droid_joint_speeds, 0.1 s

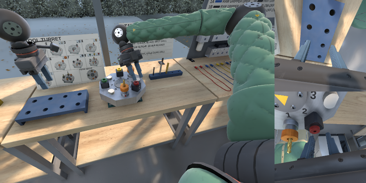R joints 114 49 -111 116 -49 106 -129, 570 -233 147, -58 -15 -80, 24 -97 0, 30. L joints 118 46 -106 119 108 -84 -30, 651 154 174, 1 0 -100, -99 17 -1, 51. Torso joints 492. Base. Camera 139 -34 459, 69 -32 -66, -41 -91 0

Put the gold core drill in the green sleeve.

[0.10, 0.40, 0.05, -0.07, -0.37, 0.01, -0.12, 0.73, -0.01, 0.00, 0.00, 0.00, -0.01, 0.00, 0.00, 0.54, 0.004, 0.000, 0.000, 0.00]
